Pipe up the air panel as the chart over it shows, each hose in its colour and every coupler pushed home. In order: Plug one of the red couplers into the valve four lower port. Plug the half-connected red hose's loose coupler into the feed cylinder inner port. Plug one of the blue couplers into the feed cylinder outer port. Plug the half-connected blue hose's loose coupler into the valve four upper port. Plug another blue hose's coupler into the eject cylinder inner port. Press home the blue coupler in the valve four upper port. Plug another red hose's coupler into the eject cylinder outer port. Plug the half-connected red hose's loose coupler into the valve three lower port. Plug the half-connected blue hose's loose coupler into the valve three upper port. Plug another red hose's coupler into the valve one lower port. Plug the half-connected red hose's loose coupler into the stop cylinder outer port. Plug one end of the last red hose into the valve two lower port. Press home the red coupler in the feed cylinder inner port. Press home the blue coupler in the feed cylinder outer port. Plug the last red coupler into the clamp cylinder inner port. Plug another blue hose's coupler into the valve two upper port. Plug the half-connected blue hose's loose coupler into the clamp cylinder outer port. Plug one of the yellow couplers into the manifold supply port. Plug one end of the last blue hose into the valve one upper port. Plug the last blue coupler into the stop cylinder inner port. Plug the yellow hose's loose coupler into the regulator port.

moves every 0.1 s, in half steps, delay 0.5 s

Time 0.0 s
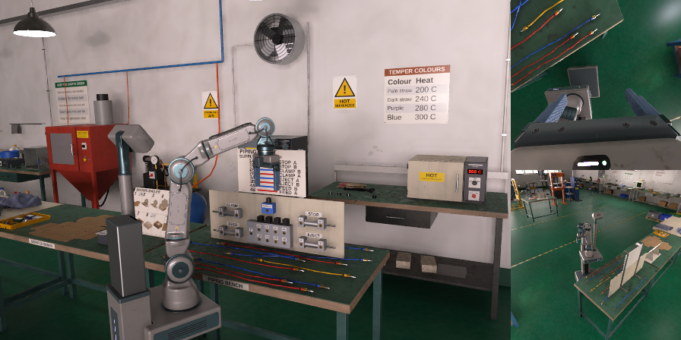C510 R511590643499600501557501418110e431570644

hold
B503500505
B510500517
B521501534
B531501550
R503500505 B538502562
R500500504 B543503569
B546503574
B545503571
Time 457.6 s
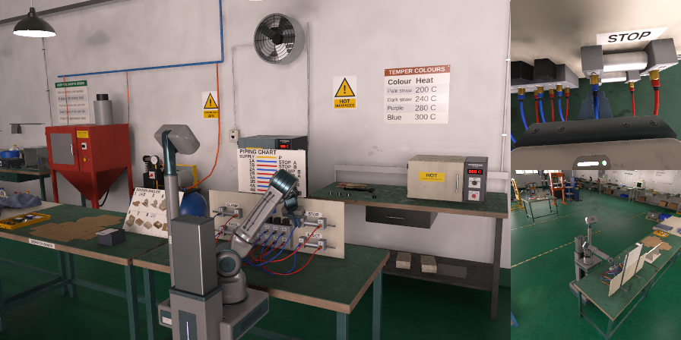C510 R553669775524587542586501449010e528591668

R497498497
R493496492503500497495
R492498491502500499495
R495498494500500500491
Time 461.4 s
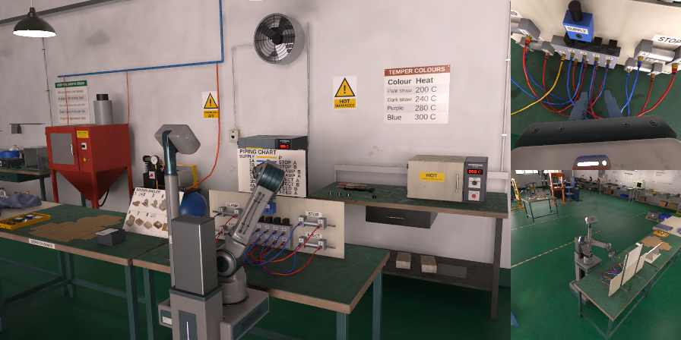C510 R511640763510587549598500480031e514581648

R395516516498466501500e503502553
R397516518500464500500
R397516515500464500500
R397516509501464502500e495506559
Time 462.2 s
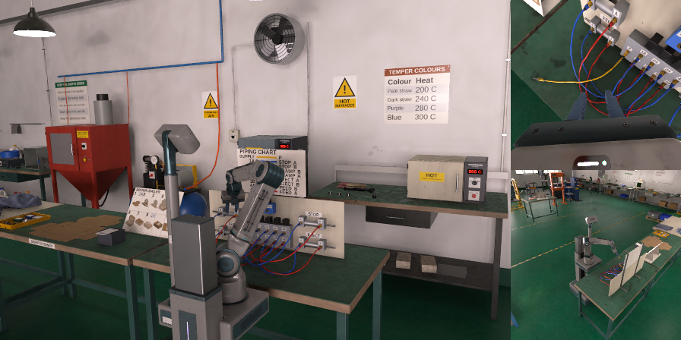C510 R466645768485587547596500529035e515581662

R502498499501500502496e455474475
Re452474475
R500500500500500500500e451476476
R500500500e451480479
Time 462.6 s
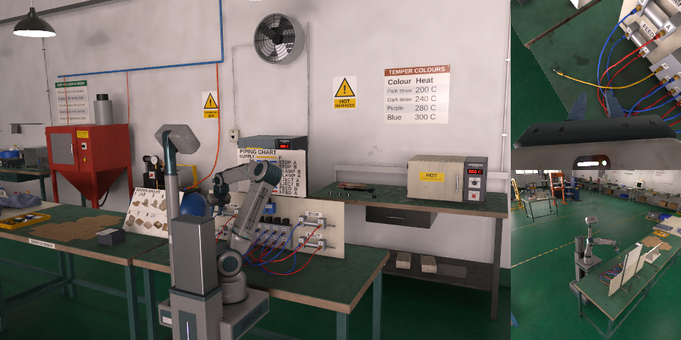C510 R446649770474587542586501552035e513582675

Re450482482
Re450484482
Re452486484
Re452486484
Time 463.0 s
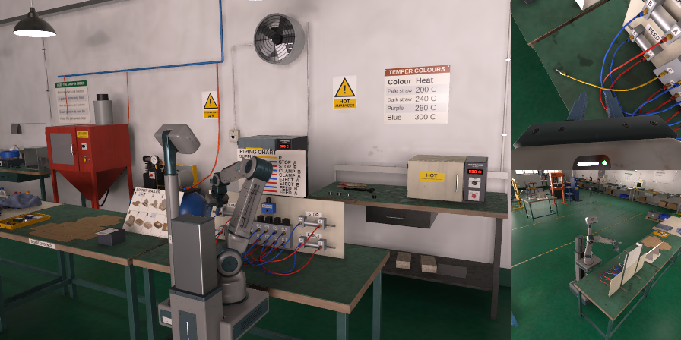C510 R445649770473587542585501553034e504577672

Re451488486
Re453490488
Re454492489
Re458494491
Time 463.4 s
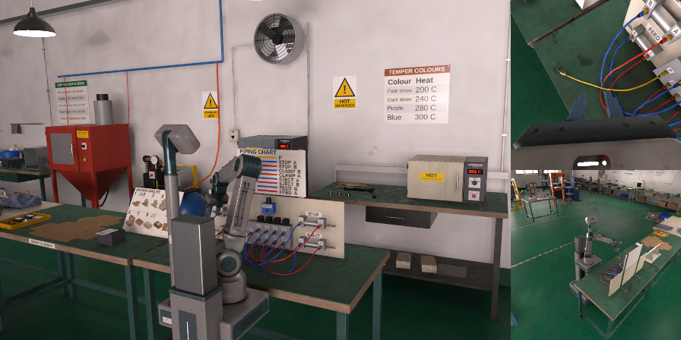C510 R445649770473587542585501553034e493573668

Re462496493
Re469498495
Re475498495
hold
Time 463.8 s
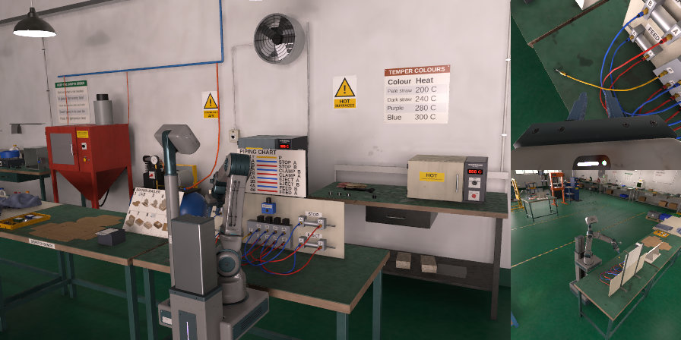C510 R445649770473587542585501553034e483571665

Re486498499
hold
Re487500498
hold
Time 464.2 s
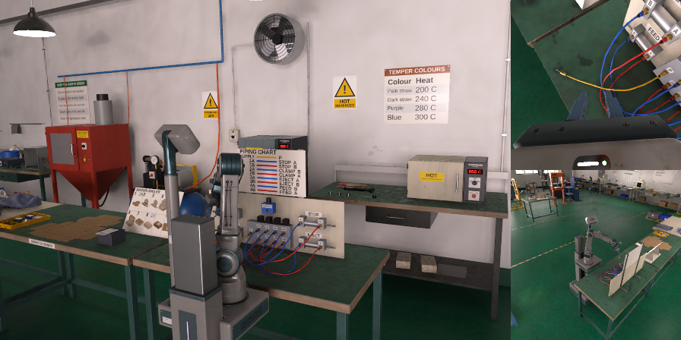C510 R444649770473587542585501553034e475570663

hold
R494500500500498500500
R463510503500486500500
R424522507500472500500
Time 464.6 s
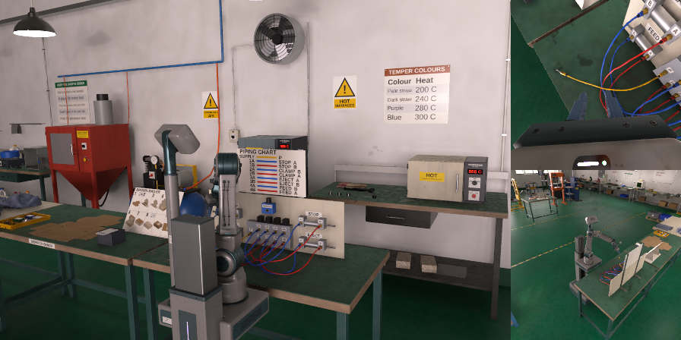C510 R444649770473587542585501553034e472570663

R401532511500466500500e444506543
R401536511500464500500
R406538510501462502500
R402540508500462500500
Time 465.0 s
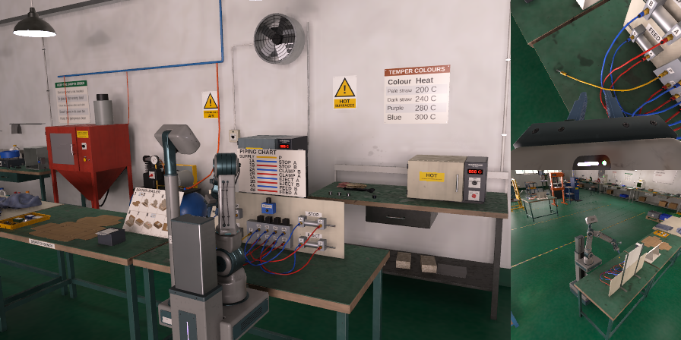C510 R444649770473587541584501554034e471570663

R407542509500464500500
R414546510500464503500
R420558514500464503500
R425568511500464500500
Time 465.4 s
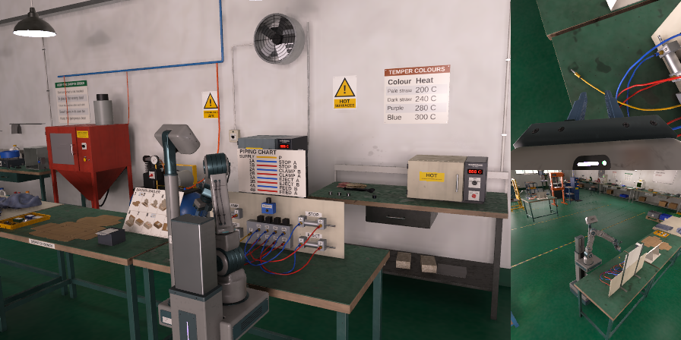C510 R425655772464587533569501573034e461571671

R441580508500470500500e453538559
R459590504501476502500
R474596501501482502500
R484598503500486500500
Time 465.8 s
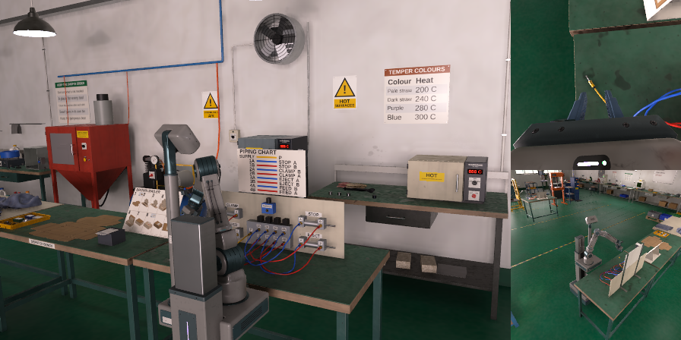C510 R405665774456587523547501588034e450575682

R491588502500492500500e476536549
R494574502500496500500
R499552498
R503534500
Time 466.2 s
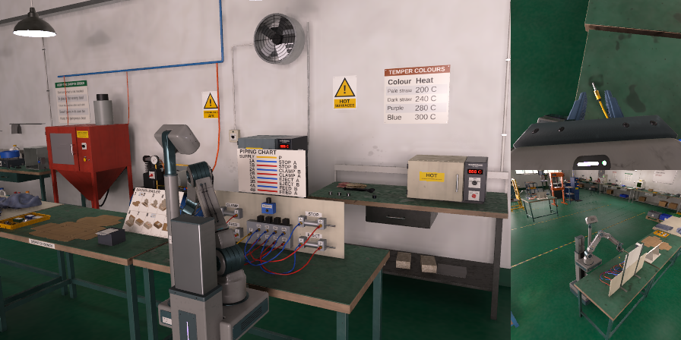C510 R394682776452587513528501596034e440583695

R503516500
hold
hold
hold
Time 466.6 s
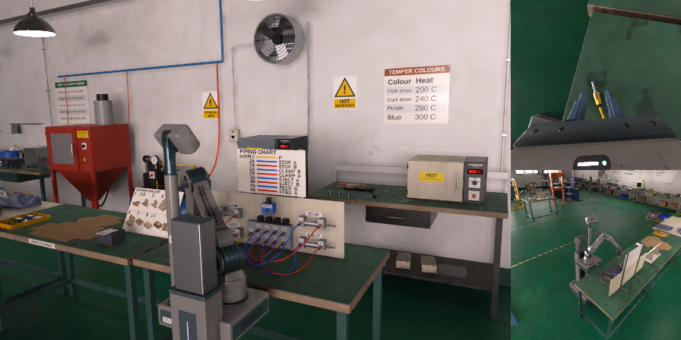C510 R392700776452587510522501598034e436590705

R504512499500498500500
R507524499
R504530499
R502526499501500502500
R500516497
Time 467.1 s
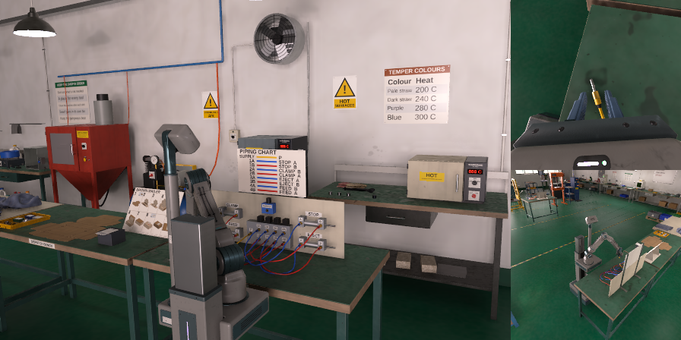C510 R392703776452587510522501597034e435592708

R502508499
hold
R500500500500500500467
hold
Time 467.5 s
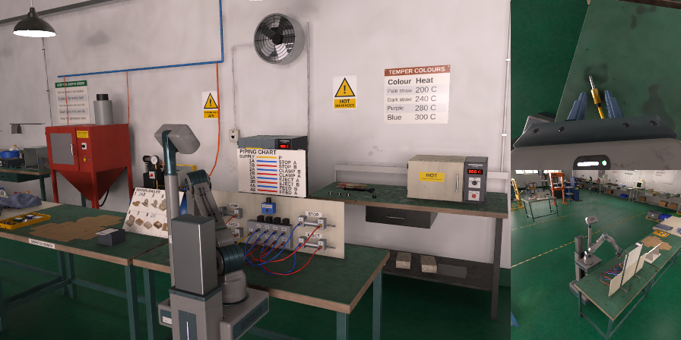C510 R393708776451587510521501598034e435594710

hold
hold
hold
hold
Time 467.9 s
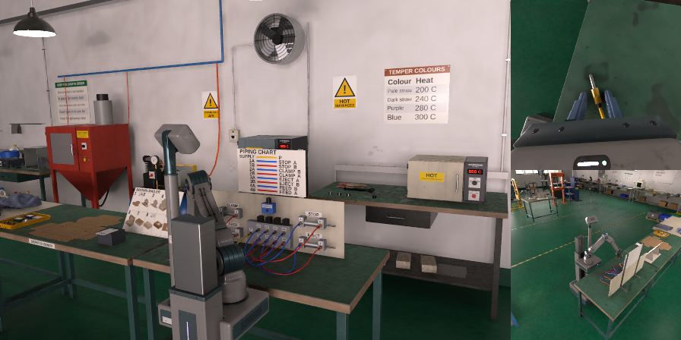C510 R393709776451587510521501598034e436595711

R501486502
R504472502
R508452503500504500500e502480472
R512438505500508500500
R521424509500514500500
R531418515500520500500
R538416517500526500500
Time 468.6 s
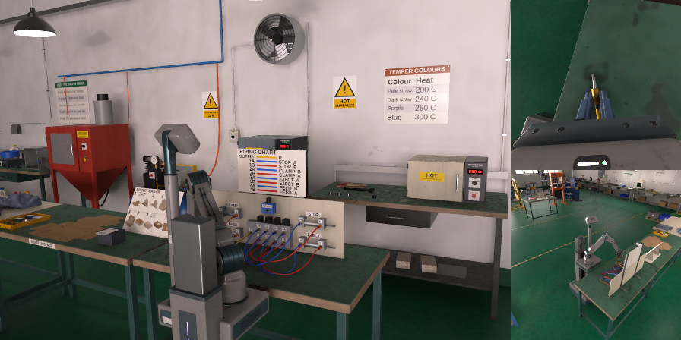C510 R393709776451587510521501598014e436594711

R541416517500528500500
R547420515500530500500e518468450
R551426514500532500500
R556432513499534498500
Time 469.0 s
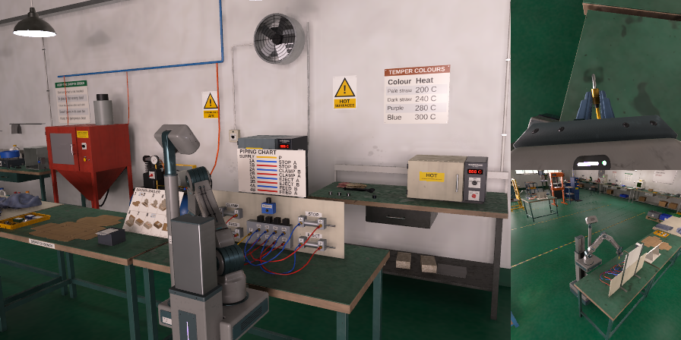C510 R396696777452587513527501596014e438589704

R563438515499536498500
R564444513500536500500
R566452509500536500500
R569458507500536500500
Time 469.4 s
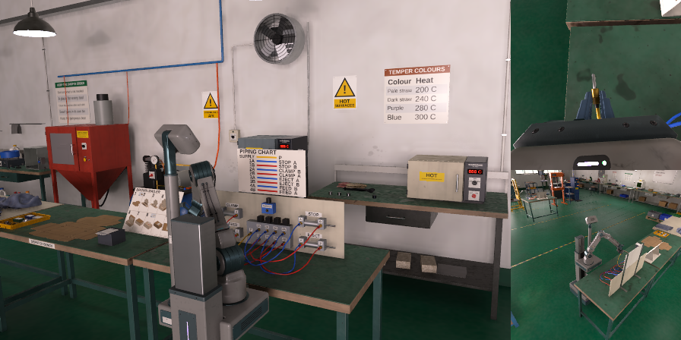C510 R405679781455586522545501589014e443582694

R569462504500536500500
R566464504502536499500
R564464503502536499500
R562464502499534498500
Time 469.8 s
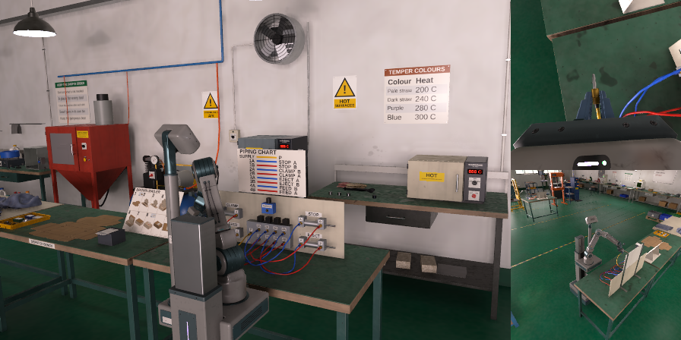C510 R417666783462587532566501575014e447577686

R564466501499534498500
R565472499500536500500e510494478
R568478500500536500500
R568482500500536500500
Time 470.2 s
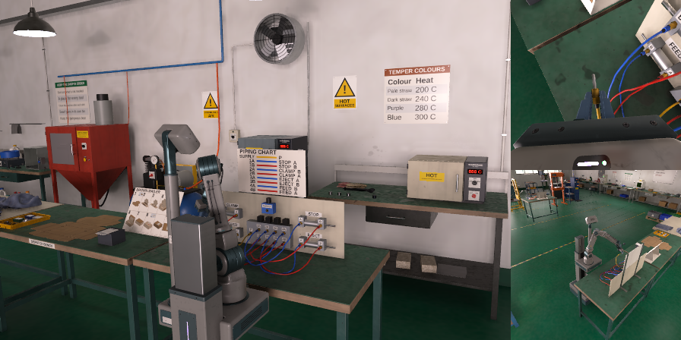C510 R431657784472586542584501555014e453574679

R571486500500536500500
R571490500500536500500
R572492504499536498500
R576496506499534498500
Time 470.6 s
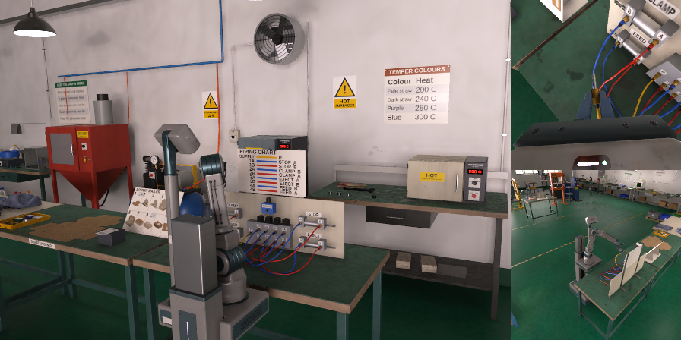C510 R444651784483587547595501532014e456572674

R579500506502534499500
R585506504502536499500
R589510505500536500500
R594516511500536500500e467514541
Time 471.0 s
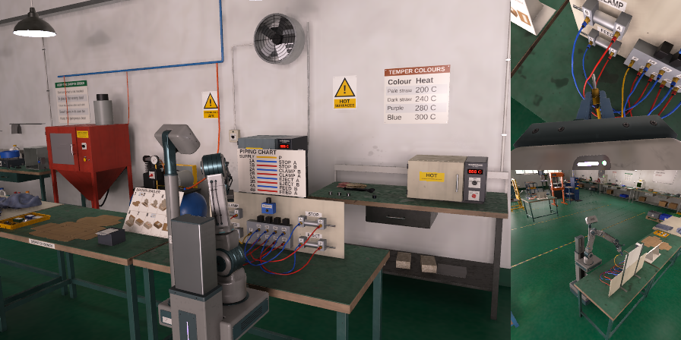C510 R459647784496587550600501506014e458571671

R597520515500536500500
R594520520500534500500
R587520525500530500500
R574518531500522497500
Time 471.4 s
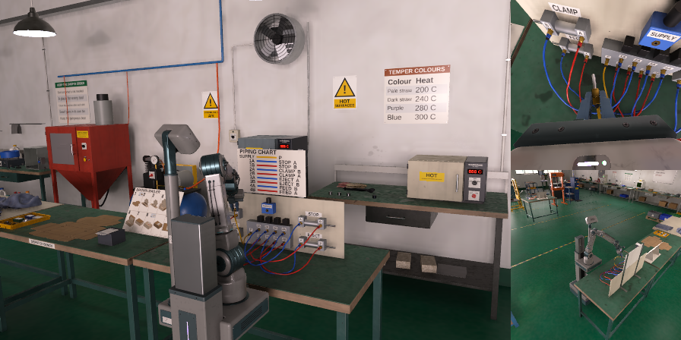C510 R475647785509586550598501481014e457572673

R557514533500514497500
R536508530
R520506523501502502500
hold
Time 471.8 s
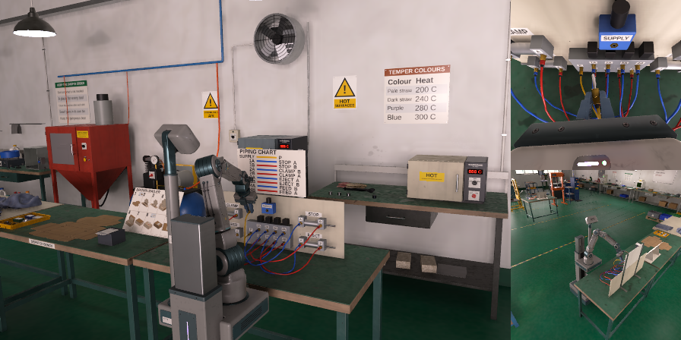C510 R494651788520587546590501457014e451575684

hold
R500500500
hold
hold
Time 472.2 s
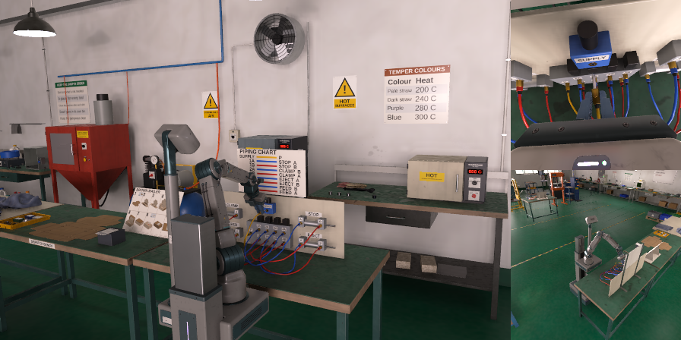C510 R507654795526587542584500447014e450580696

R501500502500502497500
R503500503
R505502506
R505500506
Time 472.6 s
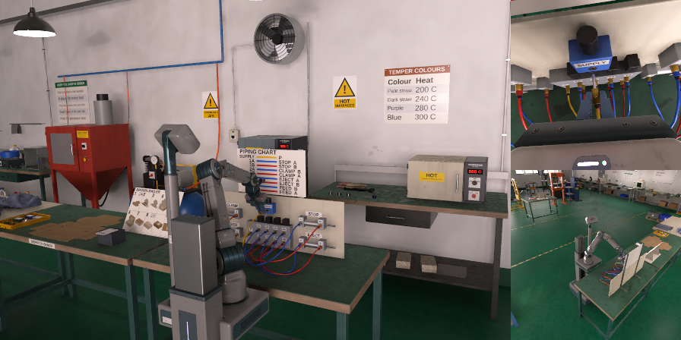C510 R508655796526586543584501446014e451581698

R505500506
R505498506
R505500506
R504500505
